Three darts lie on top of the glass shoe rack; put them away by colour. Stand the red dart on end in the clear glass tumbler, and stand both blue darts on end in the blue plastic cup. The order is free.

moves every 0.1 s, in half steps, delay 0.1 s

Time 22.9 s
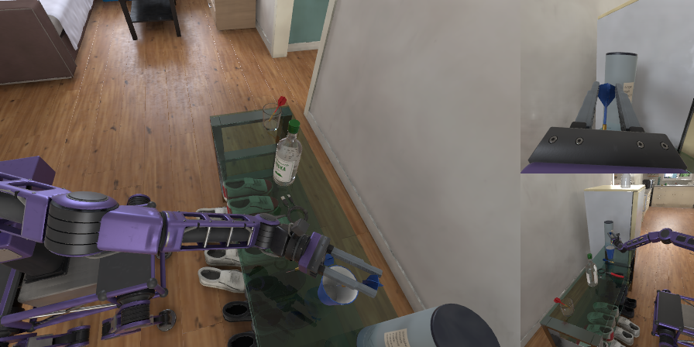C552 R564628282584476451451505413030e433605300

R490580506
R491578505
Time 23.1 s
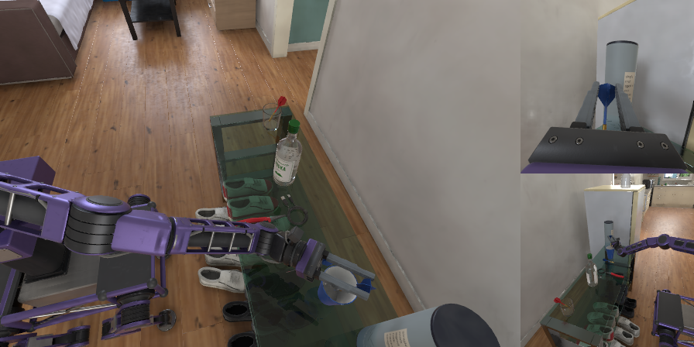C552 R563636282583475451451505413030e433612303

R493566504
R495550503
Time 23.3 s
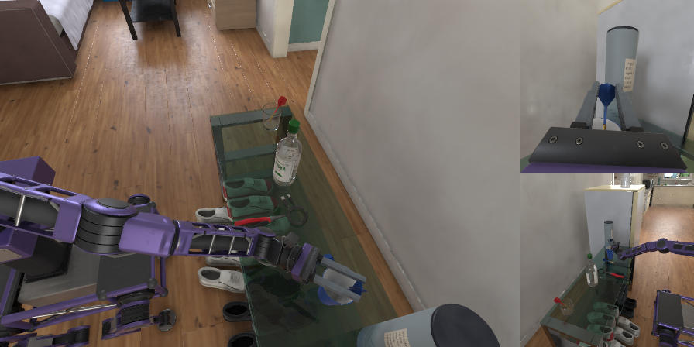C552 R562645283583475451451505413030e432619306

R497532502
R498520501
